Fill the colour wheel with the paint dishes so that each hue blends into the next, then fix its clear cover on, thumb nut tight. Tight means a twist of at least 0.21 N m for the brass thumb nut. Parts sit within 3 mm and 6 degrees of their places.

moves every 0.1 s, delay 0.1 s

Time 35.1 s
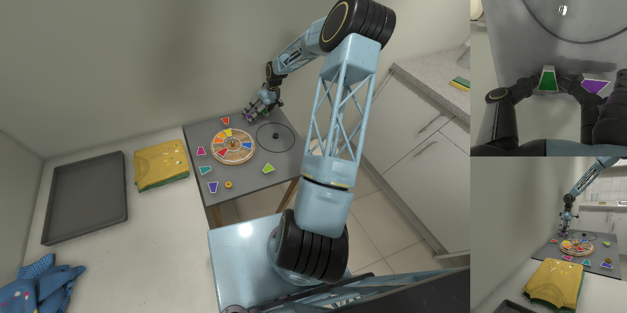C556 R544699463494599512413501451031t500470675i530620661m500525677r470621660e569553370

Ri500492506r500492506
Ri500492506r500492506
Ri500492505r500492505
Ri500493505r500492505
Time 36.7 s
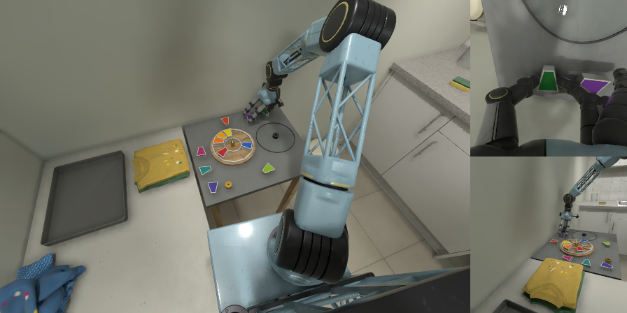C556 R544699463494599512413501451031t500471675i530619661m500526678r470618662e569553370

R500490499
R500481498
R498476495500502500500
R492475487500507500500
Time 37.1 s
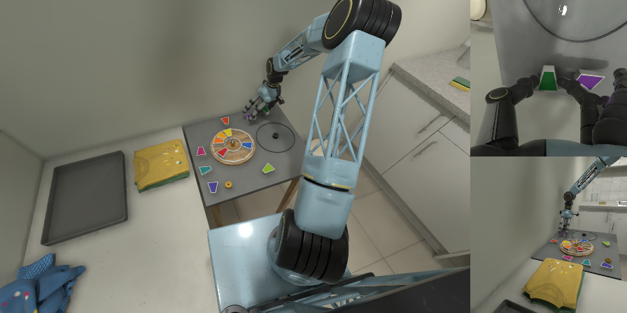C556 R544692462494599512412501452031t500471675i530619661m500526678r470618662e569549367

R485478477500512500500
R481486472500515500500
R480495470500517500500
R478499470499518501500
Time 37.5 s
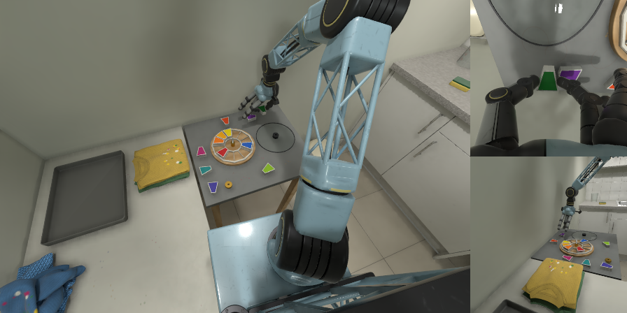C556 R536686451497599514404501472031t500471675i530619661m500525678r470618661e559538359

R476498469499517500500
R478498469499517500500
R479498472500517500500
R482498475500517500500
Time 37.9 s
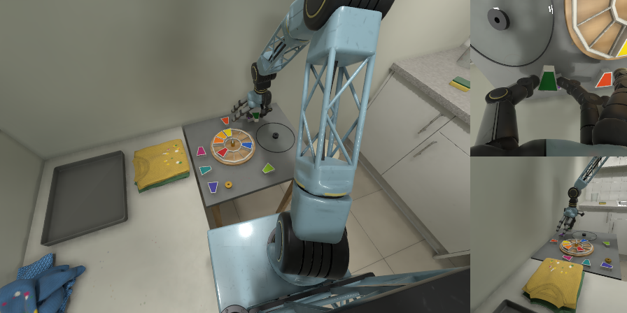C556 R527685438500599514400500498031t500471675i530619661m500525678r470618661e547530353

R483499478499517500500
R485500481499517500500
R486500483499517500500
R486500482499517499500
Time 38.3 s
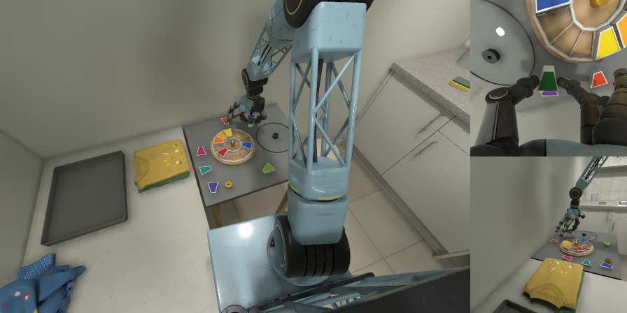C556 R520685429503599513403500525031t500471675i530619661m500525678r470618661e536527348

R485500483500517499500
R485500483500517500500
R486500484500517500500
R487501485499517499500
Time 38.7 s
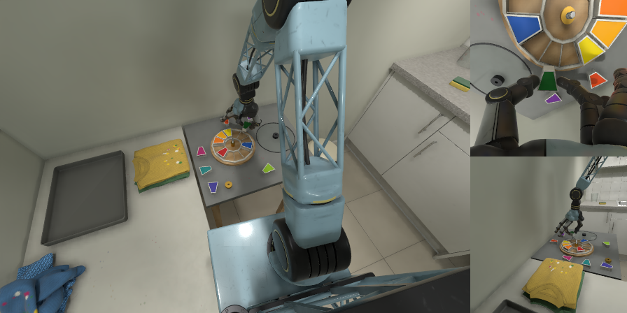C556 R514685421507599512413500549031t500471675i530619661m500525678r470618661e525525344

R487505485499515499500
R491512489500511500500
R495516493500507500500
R498515497
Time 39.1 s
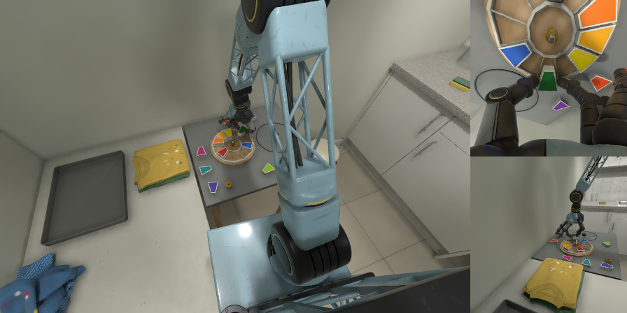C556 R510690416509599510423501564031t500471675i530619661m500525678r470618661e518527344

R500510499
R501504499
hold
hold
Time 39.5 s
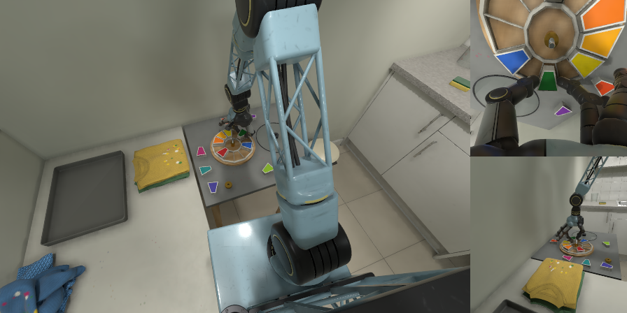C556 R510693416509599510424501565031t500471675i530619661m500525678r470618661e517528346

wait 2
R500500500
R499500500501501501500
R499501500
R499501499501500501500
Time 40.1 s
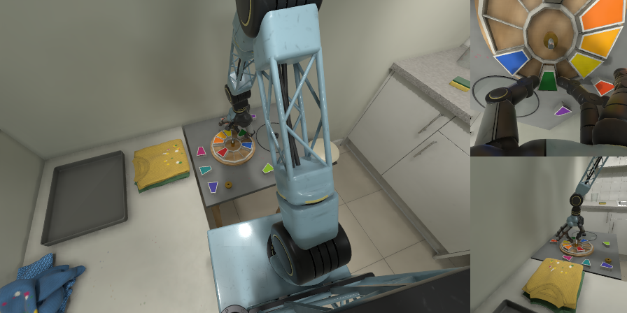C556 R510693416509599511424500565031t500471675i530619661m500525678r470618661e517528346

R499502499
R499503500
R500504500
R500504500
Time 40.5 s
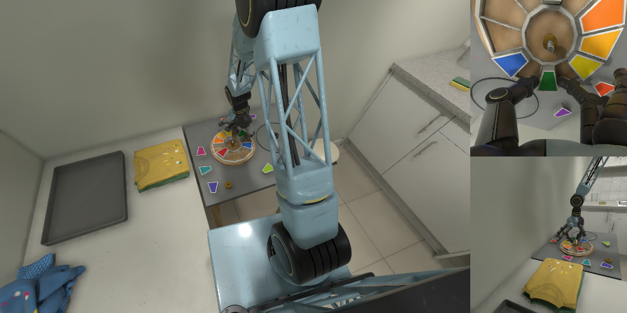C556 R510694416508599511424499565031t500471675i530619661m500525678r470618661e517528346

hold
R500502500
hold
hold
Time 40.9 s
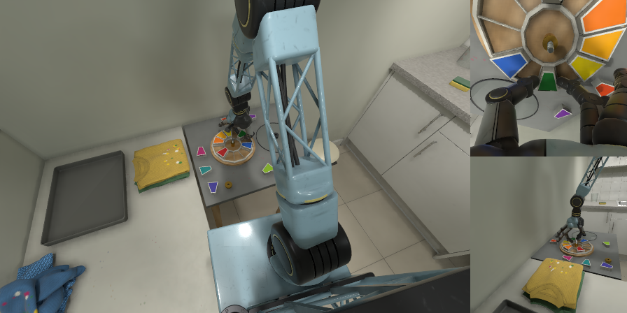C556 R510695416508599511424499565031t500471675i530619661m500525677r470618661e517529347

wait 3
Rt500501500i500501500m500498500
Rt500500501i500501500m500499500
Rt500499500i500499500m500501500
hold
Rt500499500m500501500
Rt500498500m500502500
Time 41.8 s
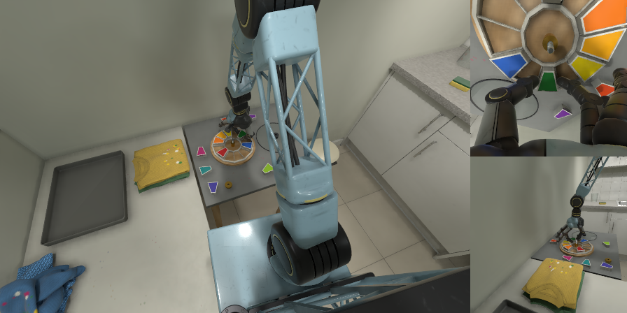C556 R510695416508599511424499565034t500469676i530619661m500527678r470618661e517529347

Rt500494500i500501500m500505500
Ri500502499m500506500r500504498
Rt500497500i500502499m500505500r500505497
Ri500504498
Rr500503498
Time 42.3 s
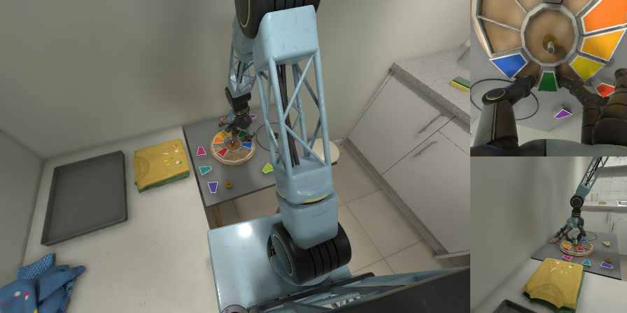C556 R510695416508599511424499565045t500465676i530622659m500533678r470623659e517529347

Ri500503498
hold
hold
R500495500t500496500m500504500
R500490499t500493500m500507500
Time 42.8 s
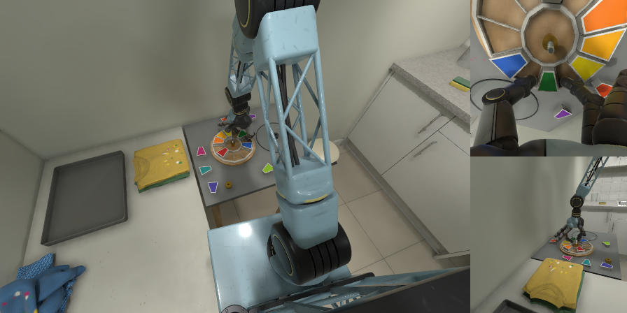C556 R510695416508599511424499565045t500465676i530625657m500533678r470625657e517529346

R501482498500501501500t500490500m500510500
R503476497500504501500
R507478491499510500500
R510485485499515500500
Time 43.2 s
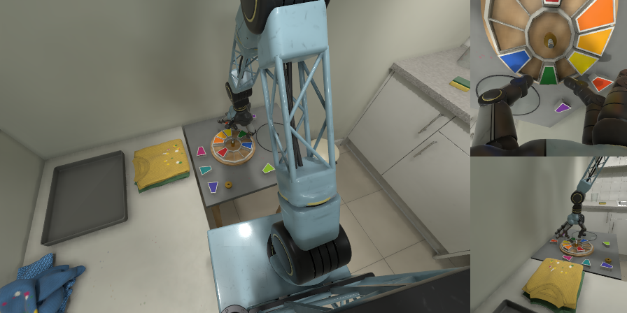C556 R510687415508599511427498568063t500456676i530625657m500542678r470625657e519523340

R511493483499517501500
R511498482498518501500
R511500483498519501500
R511500483499519501500e496496492
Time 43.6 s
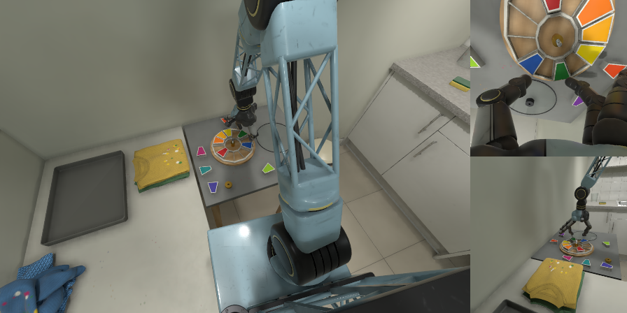C556 R515684407509599507448499585065t500455676i530625657m500543678r470625657e519520335

R511500482499518501500
R511500481499518501500
R511500482499518501500
R510500482499518502500
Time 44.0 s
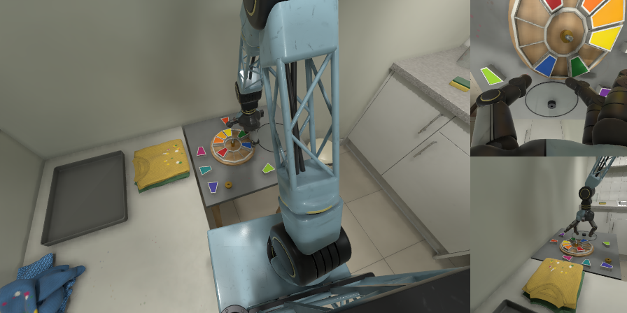C556 R520684399508600504474499597065t500455676i530625657m500543678r470625657e519518332

R511501483499518502500
R512501483499518501500
R511501482499518501500
R511501482500518501500
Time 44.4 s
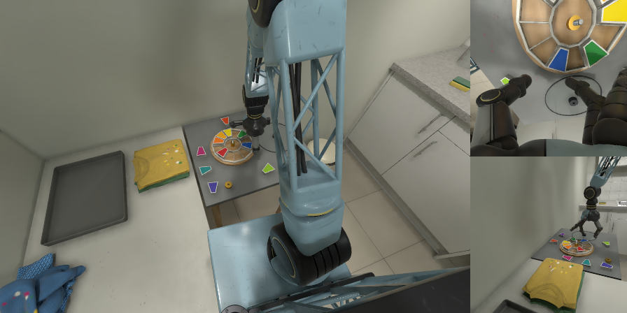C556 R525684391506600501502499600065t500455676i530625657m500543678r470625657e520517329

R512501482500518502500
R512500482500518502500
R511501481499518501500
R510501482500518501500
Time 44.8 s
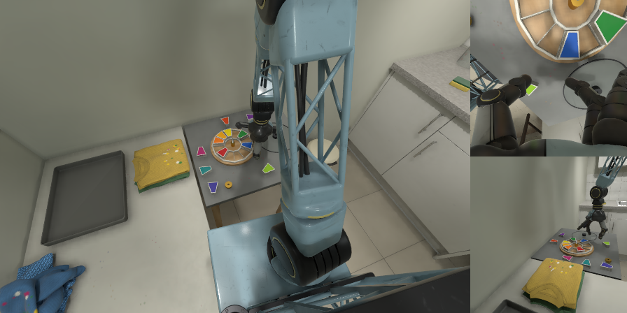C556 R530685383504600499529499596065t500455676i530625657m500543678r470625657e522515326

R511501482500518501500
R512500481500518502500
R511501482500518502500
R511501482500518501500
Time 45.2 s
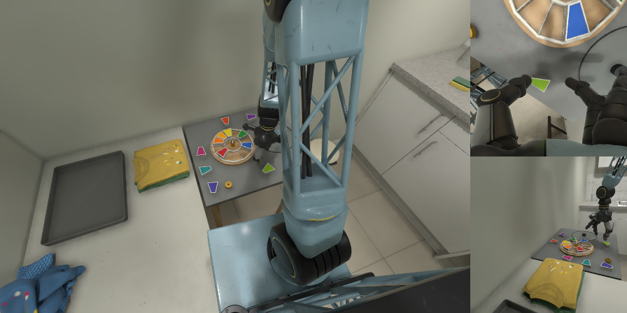C556 R534685375501600499555500584065t500455676i530625657m500543678r470625657e525513323

R511502483501518501500
R510504484501517501500
R508511487500512500500
R505516492500507500500
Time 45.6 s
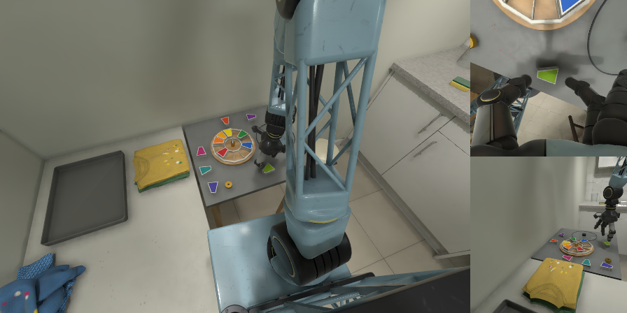C556 R539687368499600500575500566065t500455676i530625657m500543678r470625657e527512323

R502515497500503500500
R501510499
hold
R500501500500500500500
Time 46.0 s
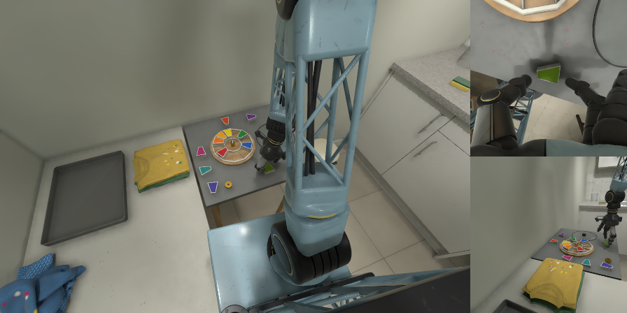C556 R540692366499600500577500563065t500455676i530625657m500543678r470625657e528515328

hold
hold
hold
R500501500
R500503501
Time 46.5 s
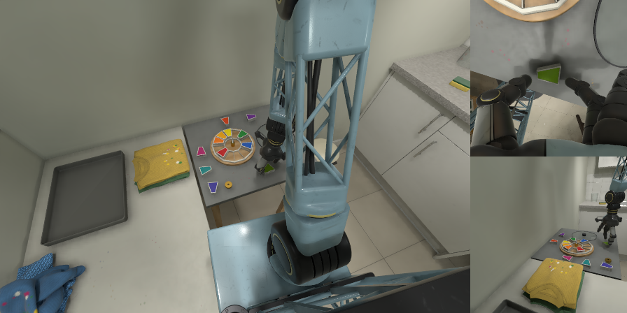C556 R540692366499600500578500563065t500455676i530625657m500543678r470625657e528515328

R500505501
R499506501
R499506501
R500505500
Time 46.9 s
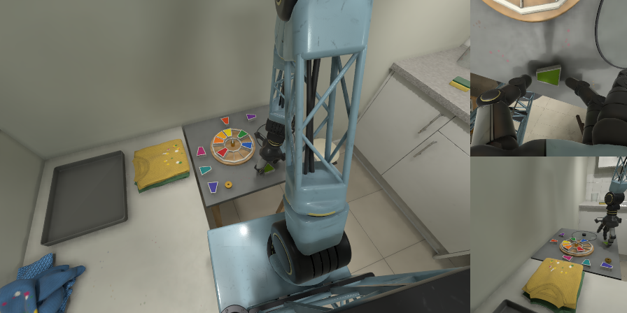C556 R539695367500600500577500563065t500455676i530625657m500543678r470625657e528516331

R500505500
R500505500
R500506500
R501506500
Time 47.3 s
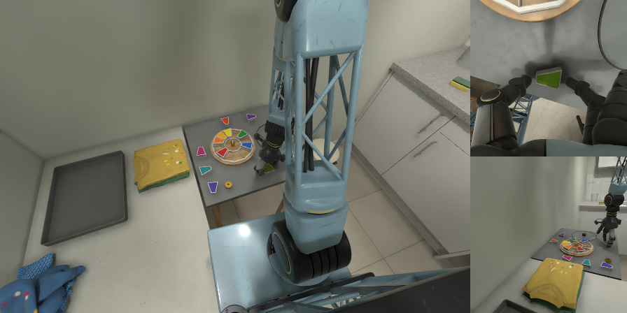C556 R539697367500600500577500563065t500455676i530625657m500543678r470625657e529518334

R501504500
R500502500
R500501500
hold
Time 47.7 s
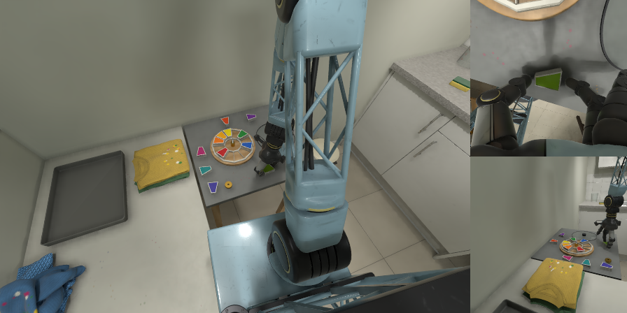C556 R540699367499600500577500563065t500455676i530625657m500543678r470625657e530518335

hold
Rt500501500m500499500
Rt500504500m500496500
Rt500505500m500495500
Rt500505500m500495500
Rt500505500m500495500
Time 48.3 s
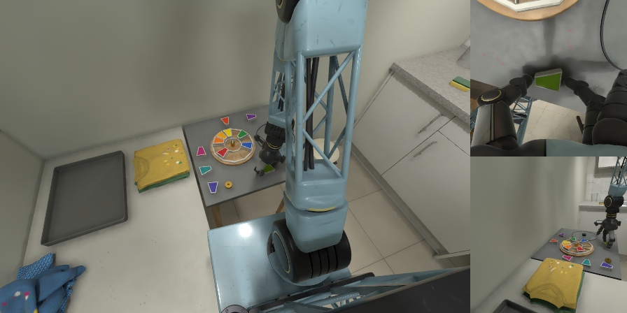C556 R540699367499600500577500563059t500458676i530625657m500540678r470625657e530518335

Rt500505500m500495500
Rt500505500m500495500
Rt500505500m500495500
Rt500501500m500499500
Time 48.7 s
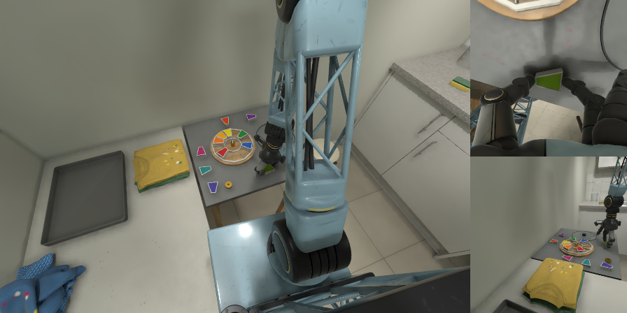C556 R540699367499600500577500563049t500462676i530625657m500535678r470625657e530518335

Rt500503499i500498501m500494499r500499501
Rt500506498i500495505m500490497r500495504
Rt500508498i500493506m500488497r500492507
Ri500492506r500492506
Rt500508498i500492506m500488497r500492506
Ri500492506r500492506
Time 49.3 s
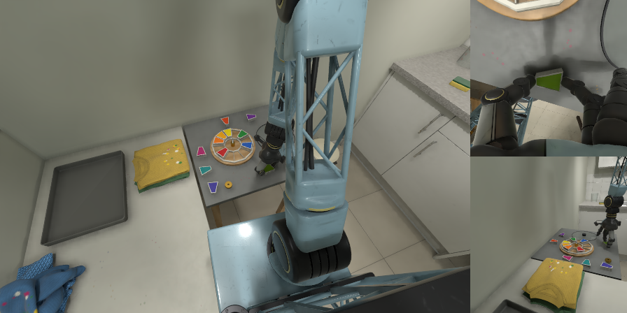C556 R540699367499600500577500563047t500463676i530616664m500534678r470616664e530519335

Ri500492505r500492505
Rt500508499i500492505r500492505
Ri500492505r500492505
R500497500i500492505r500492505
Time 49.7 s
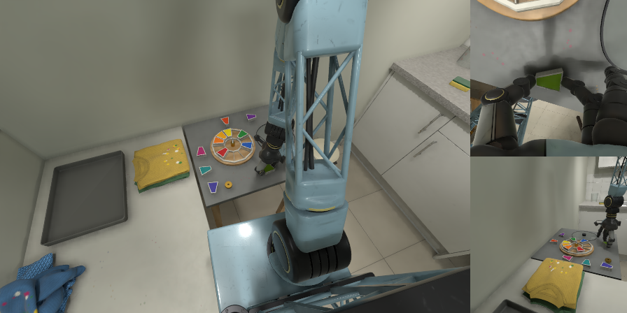C556 R540699367499600500577500563047t500463676i530607670m500534678r470607670e530519335

R500492500i500492504
R499484499
R498477499
R495470505500498500500i500496501
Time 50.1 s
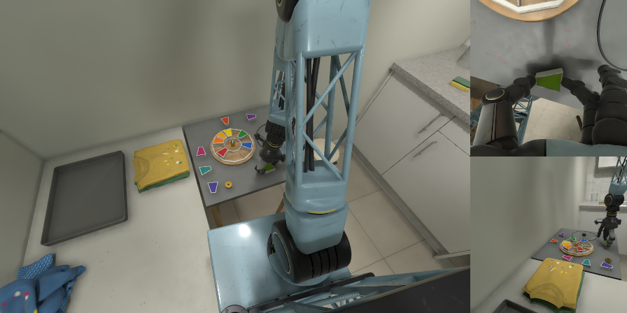C556 R539694367499600500578500563047t500464676i530598675m500534678r470600675e528515328

R491466512500495500500
R485474523500491499500
R479487531499488499500
R474496538499486500500
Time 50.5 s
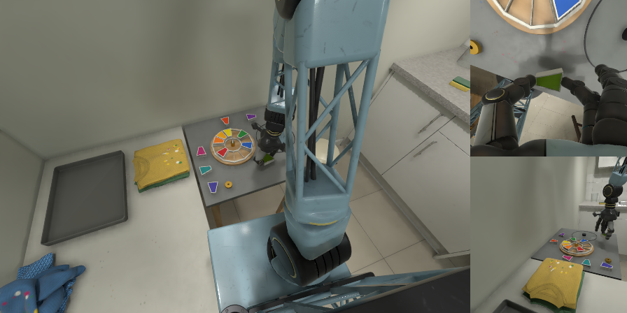C556 R534682374500600501571500571047t500464676i530594676m500534678r470600675e523511320

R473499539500485500500
R472499538501485500500
R471499538501486500500e485512517
R471499539501486501500
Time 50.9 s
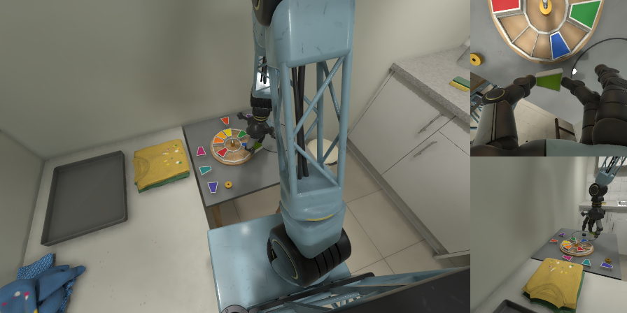C556 R522681391500600500553500584047t500464676i530594676m500534678r470600675e517516327

R472499538500485501500
R473499537500485500500
R473499537501486500500
R475505534501487501500
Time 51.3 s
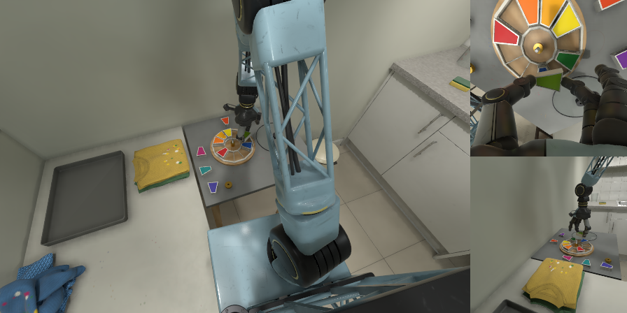C556 R510681407500600500533500594047t500464676i530594676m500534678r470600675e512522335

R478513530501488501500
R485520521501492501500
R493523510501496501500
R499520503
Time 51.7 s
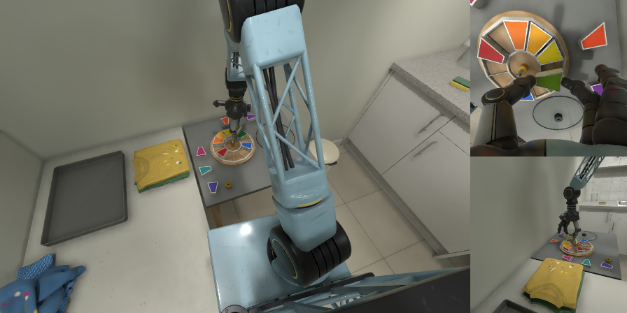C556 R502687418500600500519500598047t500464676i530594676m500534678r470600675e510530345

R500513501
R500506500
hold
hold
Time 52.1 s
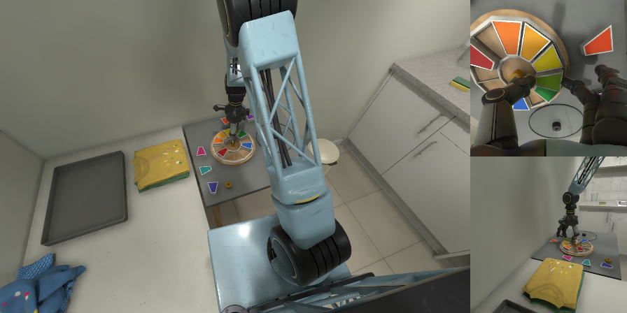C556 R502692419499600500518500598047t500464676i530594676m500534678r470600675e509532347

hold
R500500500
R500501501
R499502502
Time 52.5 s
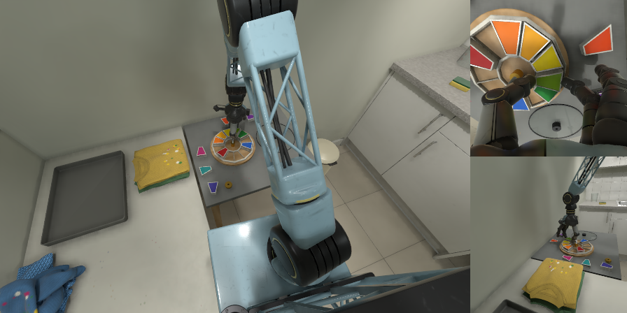C556 R502693419499600501518500598047t500464676i530594676m500534678r470600675e509532348

R499502502
R500502502
hold
hold
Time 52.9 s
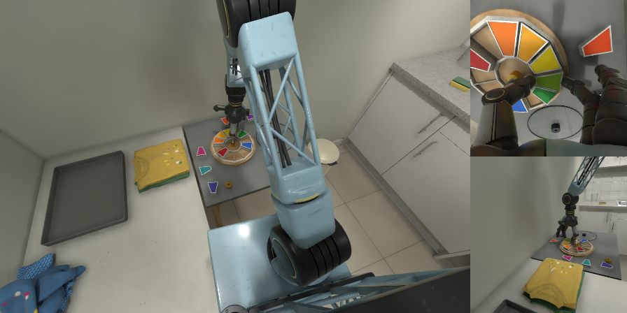C556 R501694420499600501518500598047t500464676i530594676m500534678r470600675e509533348

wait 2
R500500500499499500500
hold
R501502500
R501503499
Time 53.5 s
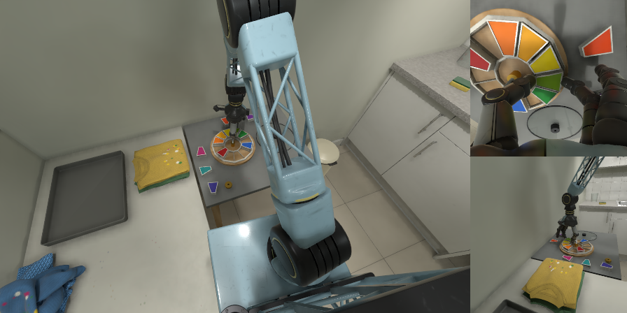C556 R501694420499600500517501598047t500464676i530594676m500534678r470600675e509533349

R500503500
R500503501
hold
hold
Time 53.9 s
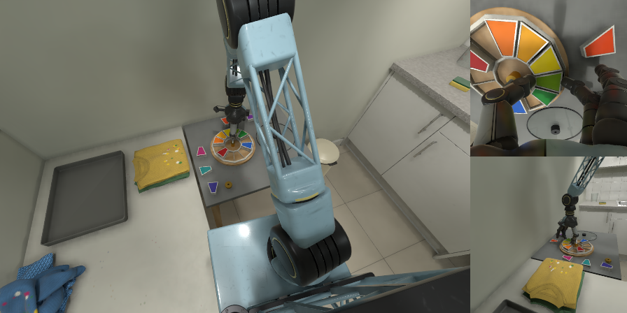C556 R502695420499600500517501598047t500463676i530594676m500533678r470600675e509534350

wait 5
R500501500499500499500t500504499m500494499
Rt500499500m500499500
R500500500500500500500m500501500
R500500500
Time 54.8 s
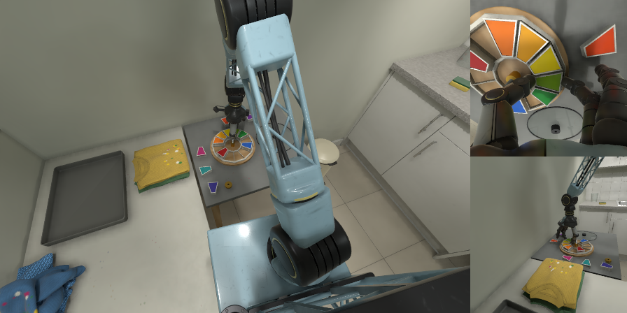C556 R502695420500600499518501598049t500462676i530594676m500534678r470600675e508534350

Rt500499500m500501500
Ri500502499m500501500r500502499
Rt500498500i500504498m500502500r500503498
Rm500501500
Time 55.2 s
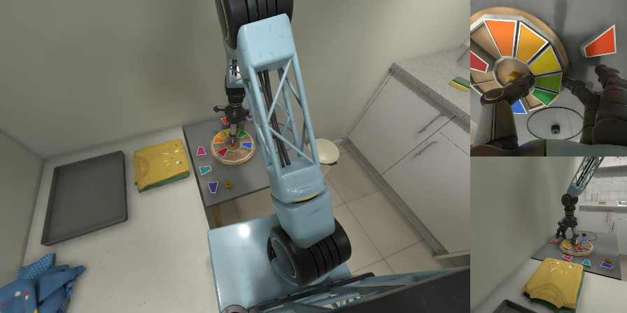C556 R501695420500600499518501598052t500461676i530596675m500536678r470601674e508534350

Rt500499500
Ri500511495r500509494
Ri500514492m500501500r500515490
R500498500t500498500i500519488m500503500r500516489
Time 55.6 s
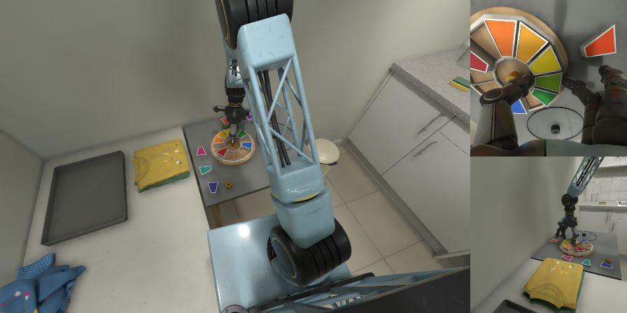C556 R501695420500600499518501598053t500460676i530606670m500536678r470609669e508534350

R500493500i500516489r500513490
R500486500i500513491m500503500r500509493
R500478499
R496474494500504500500i500503497
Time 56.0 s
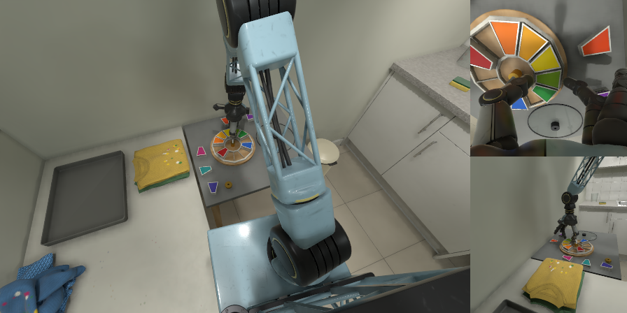C556 R501689420499600499518501598058t500459676i530623658m500540678r470624658e509531346

R489473484500510500500r500501499
R482480475500514499500i500501499
R480491470501516499500
R479499469500517499500
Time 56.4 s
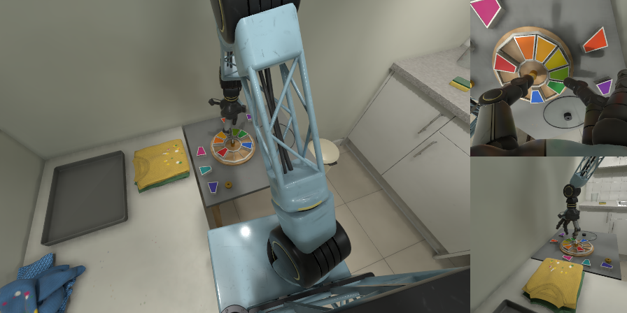C556 R495681410500600500536500593058t500458676i530625657m500540678r470623658e505524335

R479501469500517500500r500502498
R479501469500517499500
R479500468500517499500
R479500468500518499500e481495474
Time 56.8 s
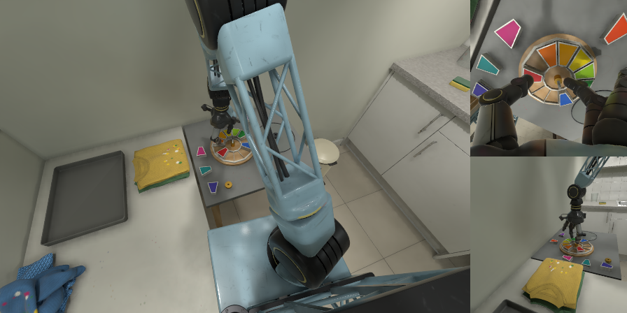C556 R486681396501600501560499580058t500458676i530625657m500540678r470623659e498522325

R480500467500518499500r500503497
R479500467500517499500
R479498468500517500500
R479498468500517500500
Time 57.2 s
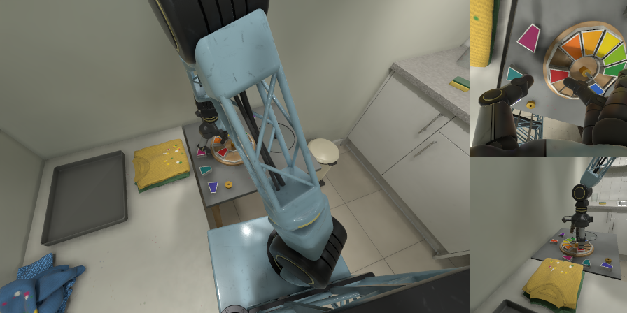C556 R477681382502600501579498561058t500458676i530625657m500540678r470622659e491519313

R479498468500517499500
R480504470500516499500
R483513472500515499500
R488521480499511499500
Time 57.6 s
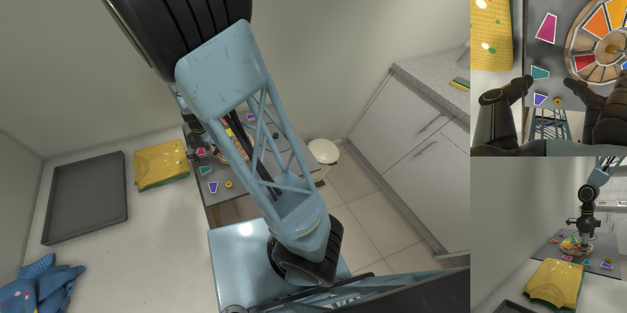C556 R468683369503600501592497539058t500458676i530625657m500540678r470622659e485520304

R494524490499506500500
R499521497
R501513499
R501506499
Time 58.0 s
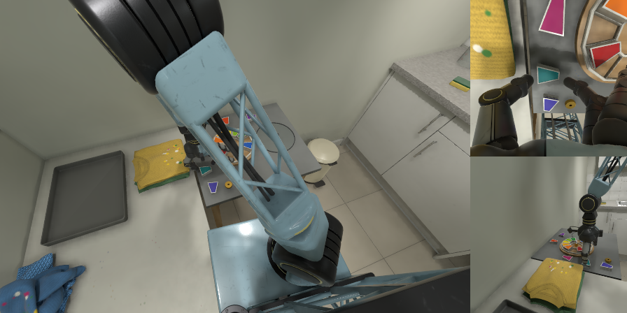C556 R466692366504600500594497534058t500458676i530625657m500540678r470622659e479524307

hold
hold
R500500500
hold
R500501500
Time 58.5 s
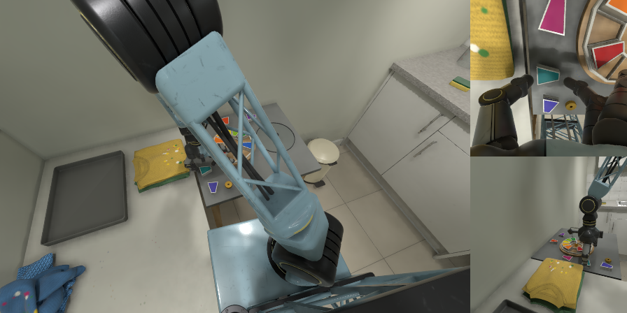C556 R467692366503600500594497534058t500458676i530625657m500540678r470622659e479524308

R501503500501500500500
R501504500
R501505500
R501505500
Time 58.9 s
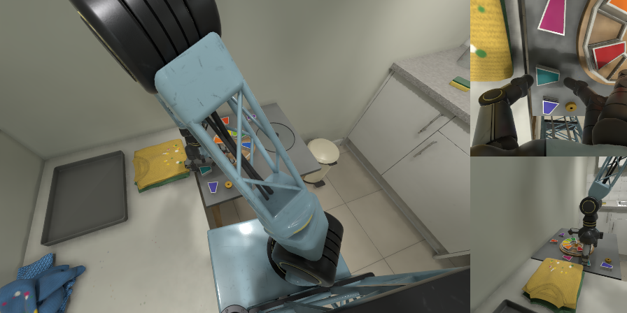C556 R467694366503600501594497534058t500458676i530625657m500540678r470622659e479525309

R501505500
R501505500
R501506500500499500500
R500506499
